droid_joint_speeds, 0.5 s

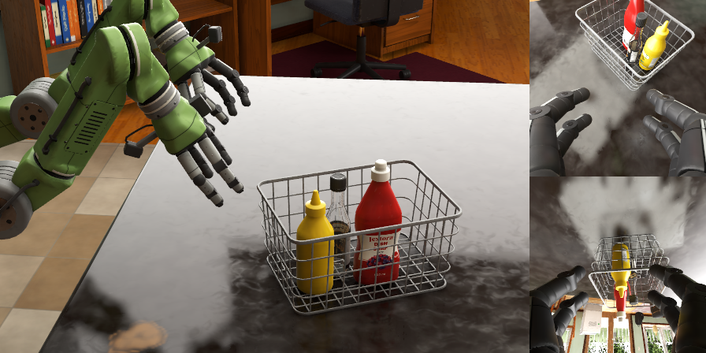R joints -8 37 52 56 124 152 19, 675 -90 237, 49 18 -85, -34 94 0, 76, tips 19 -46 147, 18 46 147, -18 46 147, -18 -47 146. L joints 0 12 87 43 59 -131 127, 644 148 244, 60 -19 -77, -31 -95 0, 67, tips 18 42 147, 18 -41 146, -18 -41 147, -18 42 147. Torso joints 667. Camera 913 -1284 865, -13 88 -46, 99 13 -2

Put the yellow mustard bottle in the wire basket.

[0.00, -0.01, 0.01, 0.00, -0.01, 0.01, -0.01, 0.40, 0.000, 0.000, 0.000, 0.000, 0.000, 0.000, 0.000, 0.000, 0.000, 0.000, 0.000, 0.000, 0.00, 0.00, 0.01, 0.00, 0.00, 0.00, 0.00, 0.47, 0.000, 0.000, 0.000, 0.000, 0.000, 0.000, 0.000, 0.000, 0.000, 0.000, 0.000, 0.000, 0.000]
